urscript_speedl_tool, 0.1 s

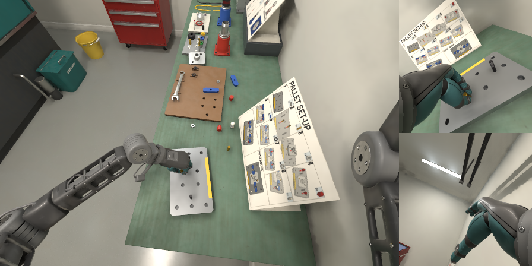R 199 -94 359, -13 37 92, 5 -92 38, 96, tips 15 -12 123, 21 106 124, 4 106 125, -13 107 122. L -70 654 204, 5 100 -2, -100 5 -8, 3, tips 15 -37 124, 24 -53 126, 6 -56 125, -10 -41 58. Base. Head 6 60. Camera 1598, 0 87 50, 100 0 0

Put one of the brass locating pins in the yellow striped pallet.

speedl(in_tool([0.000, 0.000, 0.000, 0.00, 0.00, 0.00]), a=5) # right
rq_move(0) # right
set_thumb([0.000, 0.000, 0.000]) # right
set_index([0.000, 0.000, 0.000]) # right
set_middle([0.000, 0.000, 0.000]) # right
set_ring([0.000, 0.000, 0.000]) # right
speedl(in_tool([0.000, 0.000, 0.000, 0.00, 0.00, 0.00]), a=5) # left
rq_move(255) # left
set_thumb([0.000, 0.000, 0.000]) # left
set_index([0.000, 0.000, 0.000]) # left
set_middle([0.000, 0.000, 0.000]) # left
set_ring([0.000, 0.000, 0.000]) # left
set_base([0.000, 0.000, 0.00])
set_head([0.00, 0.00])
